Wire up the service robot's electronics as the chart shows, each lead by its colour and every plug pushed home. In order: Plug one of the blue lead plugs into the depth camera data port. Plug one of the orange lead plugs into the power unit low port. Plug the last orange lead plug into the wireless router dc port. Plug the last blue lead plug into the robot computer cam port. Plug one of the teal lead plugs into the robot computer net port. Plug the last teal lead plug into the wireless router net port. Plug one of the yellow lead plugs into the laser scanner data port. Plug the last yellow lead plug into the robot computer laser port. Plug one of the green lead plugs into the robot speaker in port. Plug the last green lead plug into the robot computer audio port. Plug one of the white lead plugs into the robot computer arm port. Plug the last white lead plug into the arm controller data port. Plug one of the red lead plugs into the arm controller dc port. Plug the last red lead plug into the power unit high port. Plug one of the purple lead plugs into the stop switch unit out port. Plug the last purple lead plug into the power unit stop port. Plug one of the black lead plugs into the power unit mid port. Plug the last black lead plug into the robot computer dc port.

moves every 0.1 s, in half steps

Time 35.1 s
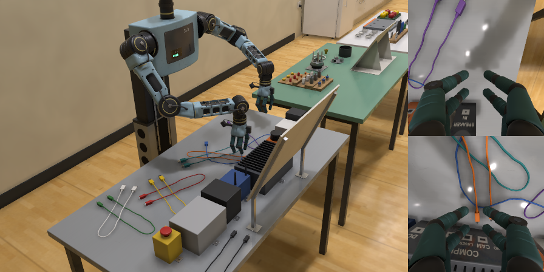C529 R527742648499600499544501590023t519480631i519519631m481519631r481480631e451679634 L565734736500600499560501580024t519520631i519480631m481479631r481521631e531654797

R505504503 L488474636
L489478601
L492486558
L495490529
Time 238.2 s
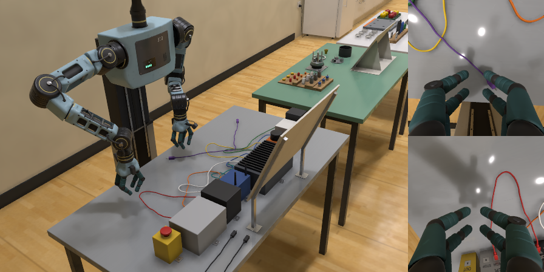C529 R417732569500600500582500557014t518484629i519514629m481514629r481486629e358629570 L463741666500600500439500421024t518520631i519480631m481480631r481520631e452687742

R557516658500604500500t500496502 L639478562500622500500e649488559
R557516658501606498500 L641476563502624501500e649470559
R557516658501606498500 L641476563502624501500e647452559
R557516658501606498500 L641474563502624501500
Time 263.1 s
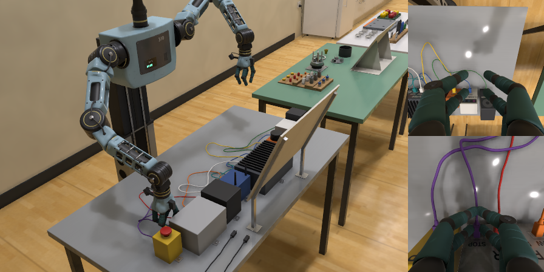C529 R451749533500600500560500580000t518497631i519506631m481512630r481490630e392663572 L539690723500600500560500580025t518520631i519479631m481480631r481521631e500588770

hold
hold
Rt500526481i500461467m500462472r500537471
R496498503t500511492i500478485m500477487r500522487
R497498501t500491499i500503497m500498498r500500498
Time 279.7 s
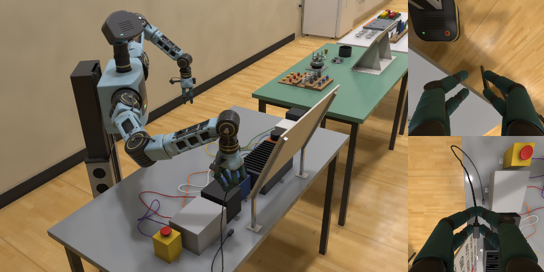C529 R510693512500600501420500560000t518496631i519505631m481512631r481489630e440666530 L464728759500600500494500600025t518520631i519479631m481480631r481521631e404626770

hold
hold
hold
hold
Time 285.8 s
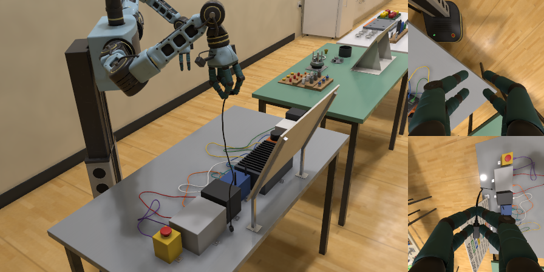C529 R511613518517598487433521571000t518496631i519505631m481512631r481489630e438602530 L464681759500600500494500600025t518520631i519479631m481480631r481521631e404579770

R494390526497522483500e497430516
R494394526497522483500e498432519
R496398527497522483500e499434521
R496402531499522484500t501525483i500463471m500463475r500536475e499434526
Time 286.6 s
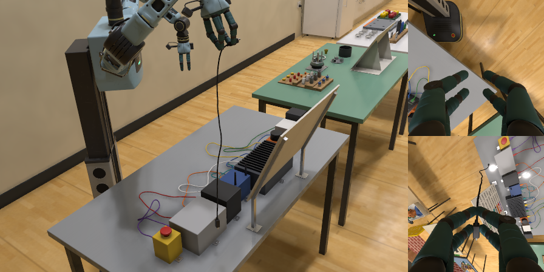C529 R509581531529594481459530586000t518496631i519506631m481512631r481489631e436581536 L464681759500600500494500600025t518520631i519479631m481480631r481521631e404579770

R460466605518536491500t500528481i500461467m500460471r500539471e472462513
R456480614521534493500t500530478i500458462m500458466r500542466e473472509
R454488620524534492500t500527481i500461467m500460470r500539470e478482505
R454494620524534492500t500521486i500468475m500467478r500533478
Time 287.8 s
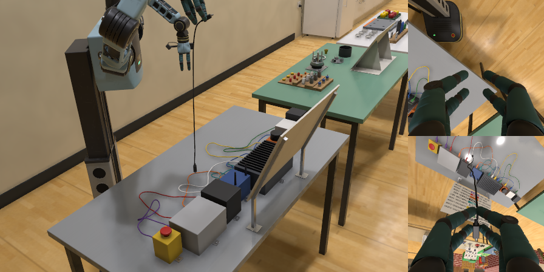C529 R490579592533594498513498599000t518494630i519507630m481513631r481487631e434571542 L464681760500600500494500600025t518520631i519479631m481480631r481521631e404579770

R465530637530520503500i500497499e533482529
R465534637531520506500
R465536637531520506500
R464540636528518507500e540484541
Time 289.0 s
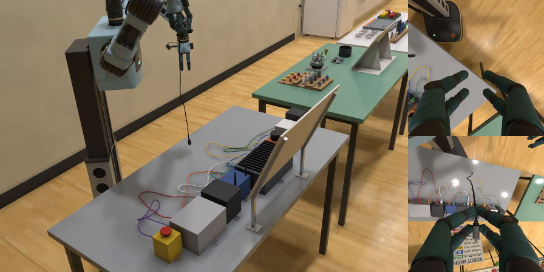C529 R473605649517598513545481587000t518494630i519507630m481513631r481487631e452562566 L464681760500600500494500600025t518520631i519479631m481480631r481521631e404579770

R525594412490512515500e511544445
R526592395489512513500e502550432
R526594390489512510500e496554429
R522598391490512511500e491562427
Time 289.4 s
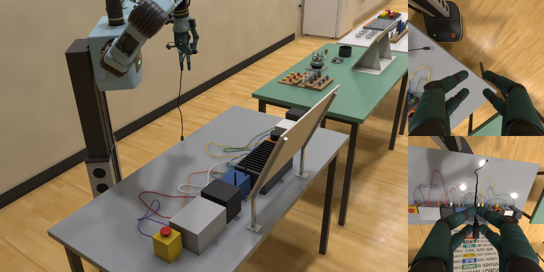C529 R477621633509599507552489585000t518494630i519507630m481513631r481487631e453570555 L464681759500600500494500600025t518520631i519479631m481480631r481521631e404579770

R520602390490510511500e485568426
R516606388490510511500
R512610388491508509500
R504616391494508508500
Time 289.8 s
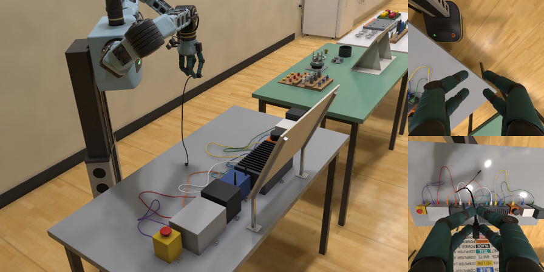C529 R481639615503600502558496582000t518494630i519507630m481513631r481487631e450583543 L464681760500600500494500600025t518520631i519479631m481480631r481521631e404579770

R496620394495506506500
R487624398
R482628403
R478632407
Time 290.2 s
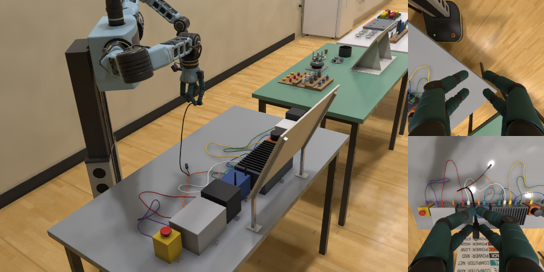C529 R480660598500600501560499580000t518494630i519507630m481513631r481487631e441599531 L464681759500600500494500600025t518520631i519479631m481480631r481521631e404579770

R474634410
R468636414497500501500
R462636417
R453638422e418550485
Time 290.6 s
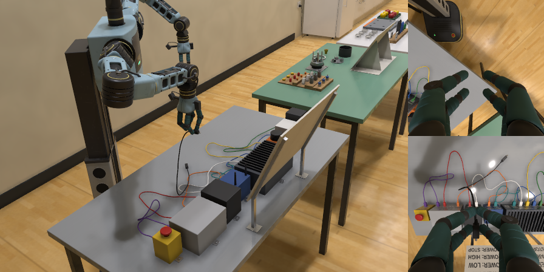C529 R476682584499600501560500580000t518494630i519507630m481513631r481487631e428614526 L464681759500600500494500600025t518520631i519479631m481480631r481521631e404579770

R448640428498500499500i500496498e431528491
R442640432e449510495
R437640437e470502497
R435640438499498502500e489502499
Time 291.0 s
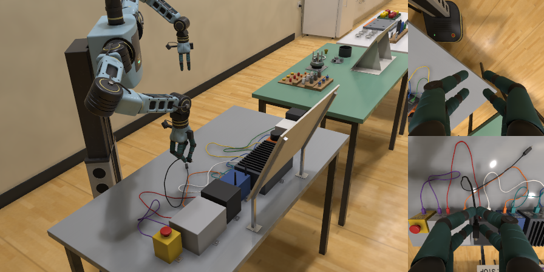C529 R467706573499600501560500580000t518494630i519507630m481513631r481487631e418617525 L464681759500600500494500600025t518520631i519479631m481480631r481521631e405579771

R434640439e509506500
R436638443
R442634445502500501500i500497499
R457624446t500508497i500488495m500487495r500513495
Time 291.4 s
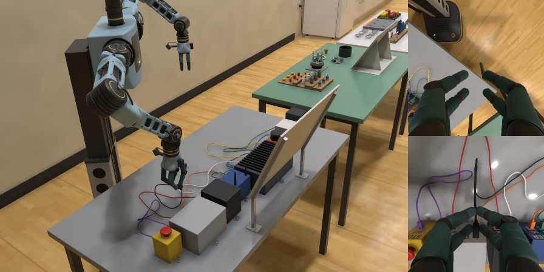C529 R457729563498600501560500580000t518494630i519507630m481513631r481487631e422619525 L464681759500600500494500600025t518520631i519479631m481480631r481521631e404579771

R477612447t500519489i500472482m500471483r500530483e549538513
R502592450500498500500t500528480i500460466m500459468r500542468e547540514
R518570458t500529480i500460465m500458467r500542467
R520542472i500460465
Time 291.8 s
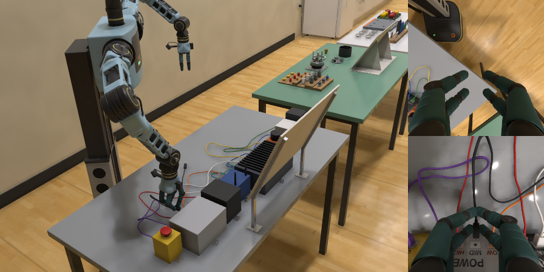C529 R456746555497600502559500581000t518497628i519506630m481511631r481489631e430625527 L464681759500600500494500600025t518520631i519479631m481480631r481521631e404579770

Rt501528481i500459465
hold
L497500501
Rt500528481i500458464
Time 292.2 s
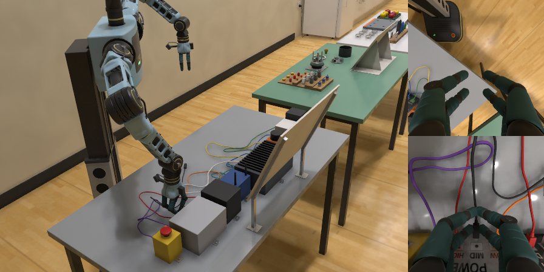C529 R457749553497600502559500581000t519498629i519506630m481511631r481489631e432626528 L464681759500600500494500600025t518520631i519479631m481480631r481521631e404579770

Ri500457464
hold
hold
Ri500457463
Rt500529480
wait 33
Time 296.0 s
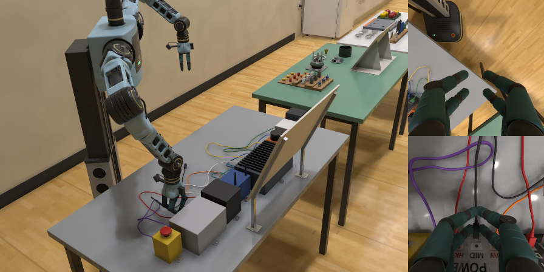C529 R457749553497600502559500581000t518498630i519507631m481511631r481489631e432626528 L464681759500600500494500600025t518520631i519479631m481480631r481521631e404579771

R506500496503500504500
R513498491505500504500
R517498488505500504500
R517498488
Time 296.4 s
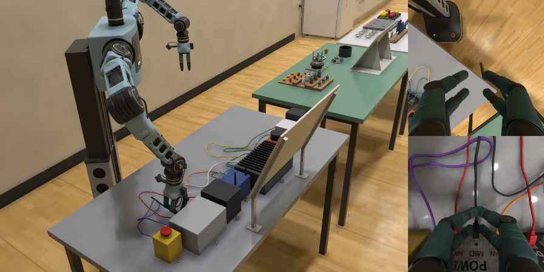C529 R459748552495600503559500581000t518498630i519507631m481511631r481489631e433626528 L464681760500600500494500600025t518520631i519479631m481480631r481521631e404579771

R514500489
R511500490
R511498492
R509498491
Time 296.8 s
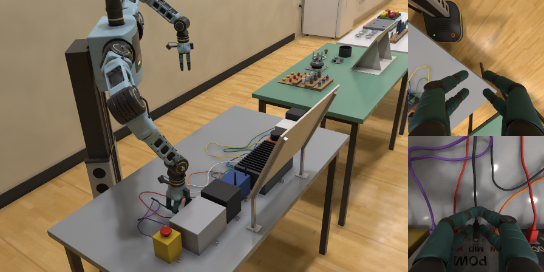C529 R461749551495600504559500581000t518498630i519507631m481511631r481489631e433627528 L464681759500600500494500600025t518520631i519479631m481480631r481521631e404579770

hold
hold
hold
hold
R507500495
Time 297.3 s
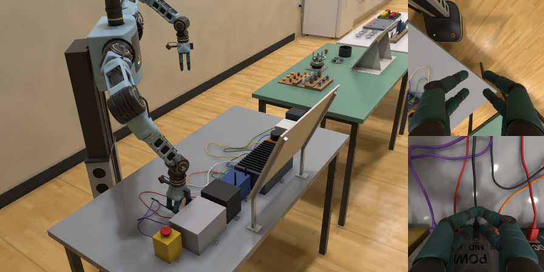C529 R462748550494600504559500581000t518498630i519507631m481511631r481489631e434627528 L464681760500600500494500600025t518520631i519479631m481480631r481521631e404579771

R508500493
R511500490
R515500487
R517500488
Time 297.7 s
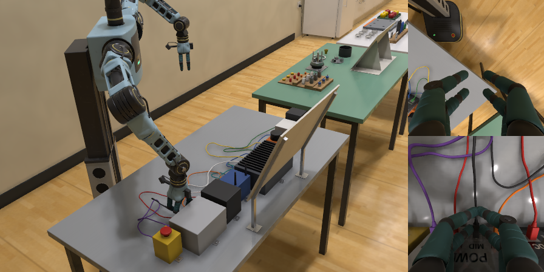C529 R462748550494600504559500581000t518498630i519507631m481511631r481489631e434627528 L463681760500600500494500600025t518520631i519479631m481480631r481521631e404579771

hold
R507500495
R496502503
R493500505
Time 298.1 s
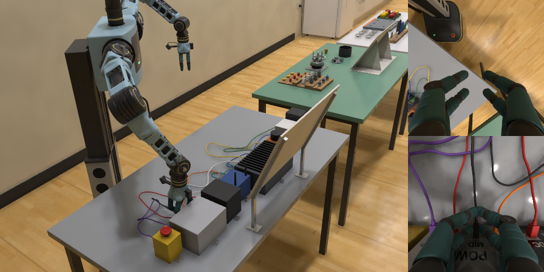C529 R463748549495600504559500581000t518498630i519507631m481511631r481489631e434627528 L464681760500600500494500600025t518520631i519479631m481480631r481521631e404579771

hold
hold
hold
hold
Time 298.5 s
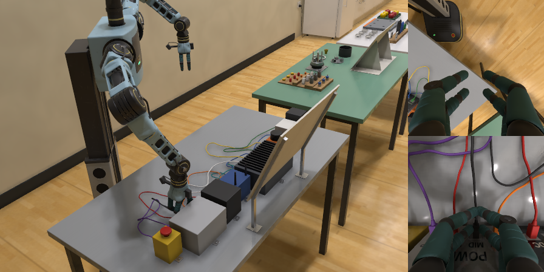C529 R463748549495600504559500581000t518498630i519507631m481511631r481489631e434627528 L464681759500600500494500600025t518520631i519479631m481480631r481521631e404579770

Rt501525482i500460467m500462471r500538471
R497500501t501510493i500478485m500477487r500523487
Rt500491500i500502497m500499498r500501498
R497498501t500484501i500512499m500508500r500492500
Rt500485502i500513501m500509501r500492501
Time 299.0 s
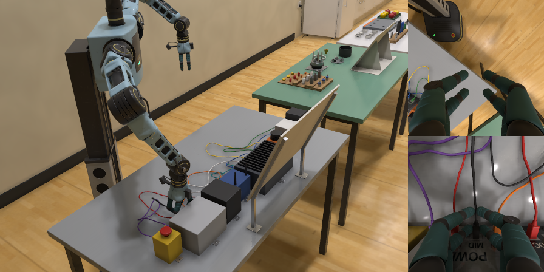C529 R463748550495600504559500581008t518487630i519511630m481515630r481485631e434627528 L464681759500600500494500600025t518520631i519479631m481480631r481521631e404579770

R497492501m500508501r500492501
R496466503497502496500t500497500m500504500r500496500
R494440513495496493500m500501500r500499500
R502432552494470490500m500499500r500501500
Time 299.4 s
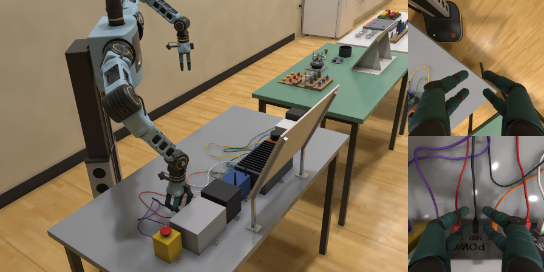C529 R462742551497600502558500581021t518481631i519519631m481520631r481480631e430624527 L464681759500600500494500600025t518520631i519479631m481480631r481521631e404579771

R512438595495438491500t500499500
R526456630496412494500
R535472650499394497500
R536486661500386500500e604540543
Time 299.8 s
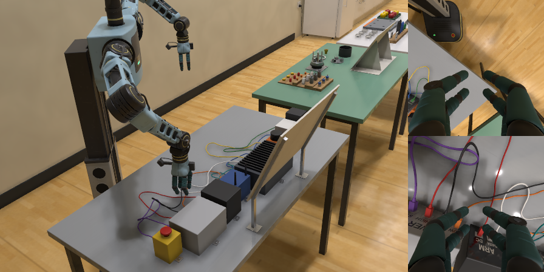C529 R467736571500600499512501599022t518480631i519519631m481519631r481481631e434625528 L464681760500600500494500600025t518520631i519479631m481480631r481521631e404579771

R529494665500382500500e618542559
R516502665500380500500
R501510665501378498500
R486518664502376501500
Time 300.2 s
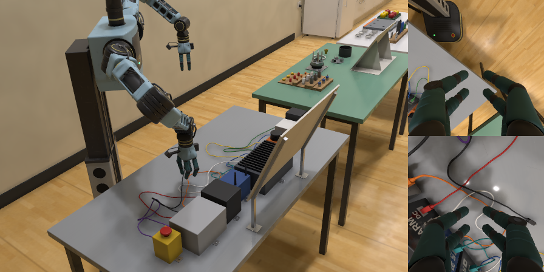C529 R469737599500600499446501584022t518480631i519519631m481519631r481481631e453632539 L464681760500600500494500600025t518520631i519479631m481480631r481521631e404579770

R475524663502376501500
R469528661502376501500e594544641
R468528655503382499500
R473522634503398499500
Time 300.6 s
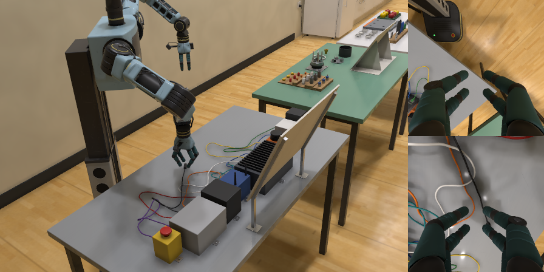C529 R465741625500600499404500529022t518480631i519519631m481519631r481481631e469640561 L464681760500600500494500600025t518520631i519479631m481480631r481521631e404579770

R476518606503418499500
R484510566501448498500
hold
R496500509
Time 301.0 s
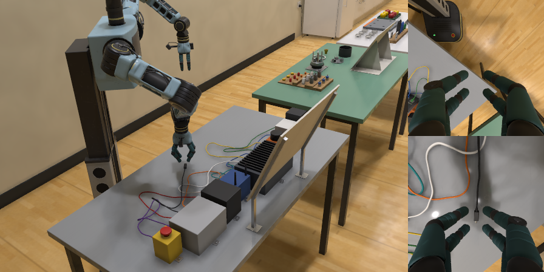C529 R463743636500600499400500500022t518480631i519519631m481519631r481481631e474643576 L464681760500600500494500600025t518520631i519479631m481480631r481521631e404579770

R497500501502498501500
hold
hold
hold
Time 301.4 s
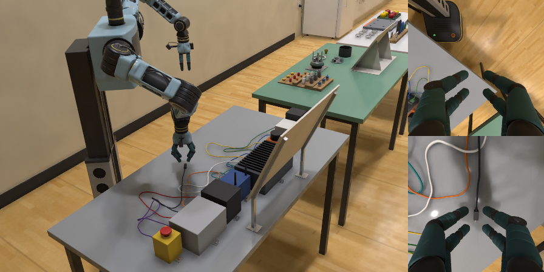C529 R463743637500600500400500500022t518480631i519519631m481519631r481481631e474643576 L464681760500600500494500600025t518520631i519479631m481480631r481521631e404579770

hold
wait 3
R500500496
hold
R500500496
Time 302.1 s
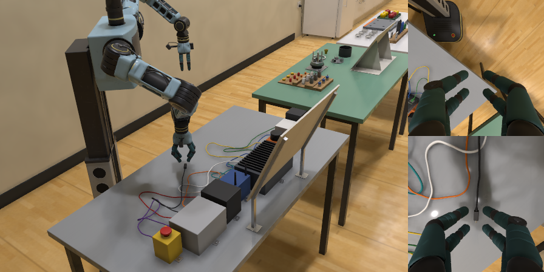C529 R463743636500600500400500500022t518480631i519519631m481519631r481481631e474643576 L464681760500600500494500600025t518520631i519479631m481480631r481521631e404579770

hold
hold
hold
R497526496500506500500
R496554494500512500500
